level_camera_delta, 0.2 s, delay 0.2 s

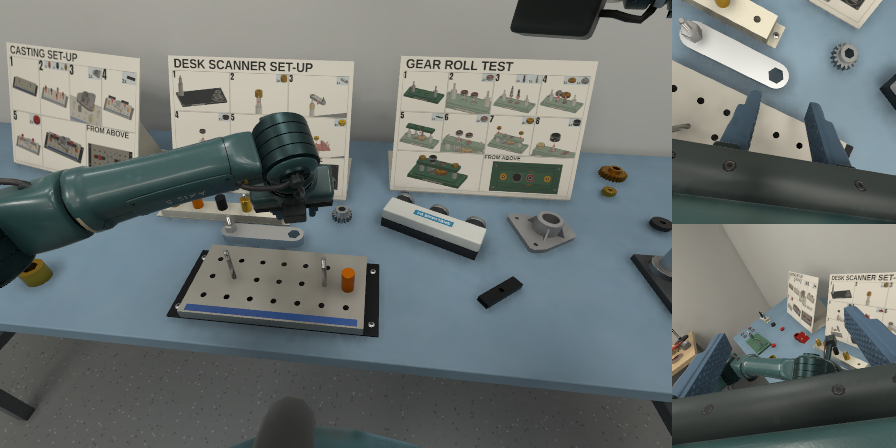R 44 6 265, -79 7 62, 61 22 76, 110. L -68 353 423, -7 85 52, 99 -1 14, 44. Base. Camera 479, 0 67 74, 100 0 0

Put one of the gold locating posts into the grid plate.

R500500500 L424499570500501500500 B500500500
